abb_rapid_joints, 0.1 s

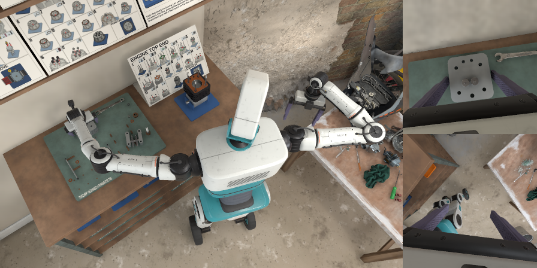R joints 73 109 -55 134 -63 105 -119, 196 -388 179, -18 10 -98, -50 -87 0, 128. L joints 89 72 -104 57 -83 58 3, 521 663 34, 32 11 -94, 33 -94 0, 128. Torso joints 399. Base. Camera -367 295 1465, 43 -14 -89, -27 -96 2
T_ROB_R: MoveAbsJ [72.5,108.6,-55.1,134.5,-62.7,104.9,-119.1], vmax, fine, tool0;
T_ROB_R: g_MoveTo 128.0;
T_ROB_L: MoveAbsJ [89.2,72.4,-103.6,56.6,-83.4,58.0,3.4], vmax, fine, tool0;
T_ROB_L: g_MoveTo 127.7;
Set_torso [399.3];
Set_base [0.0,0.0,0.0];

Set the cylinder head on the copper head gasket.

T_ROB_L: MoveAbsJ [89.2,72.4,-103.5,56.6,-83.4,58.1,3.4], vmax, fine, tool0;
T_ROB_L: g_MoveTo 87.7;
